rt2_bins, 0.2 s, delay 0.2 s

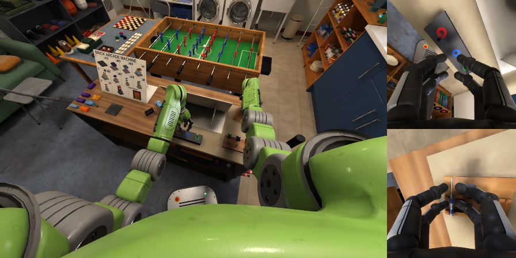R 616 -486 794, 4 -26 -96, -76 62 -20, 11, tips 18 -13 146, 18 14 146, -18 13 147, -18 -14 147. L 480 -20 883, -14 -7 -99, 44 -90 0, 16, tips 18 16 146, 18 -16 147, -18 -13 146, -18 13 146. Base. Camera 100 -12 1546, 48 -8 -87, -16 -99 0

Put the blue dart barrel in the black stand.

0 128 128 128 128 128 128 255 128 130 128 128 126 128 128 130 127 128 126 127 116 105 132 129 106 59 218 128 128 128 128 128 128 128 127 128 128 128 128 128 128 128
